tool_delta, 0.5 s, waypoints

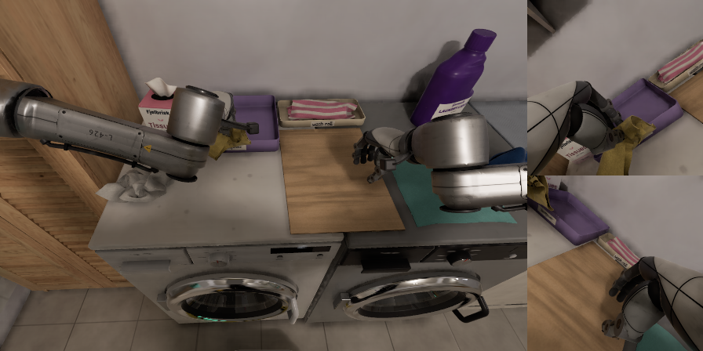R 242 447 411, -2 100 9, -20 -10 98, 39, tips 14 23 134, 25 79 135, 6 78 135, -11 79 131. L -88 399 495, 0 95 30, 0 30 -95, 0, tips 18 -45 133, 26 -62 136, 7 -62 135, -11 -55 131. Base. Head 0 49. Camera 549, 0 75 66, 100 0 0

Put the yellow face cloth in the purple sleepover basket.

R500500500500500500501t500500500i500499500r500500500 L445326548508500499500t501485494i498512495m500507497r500499500 B500500500
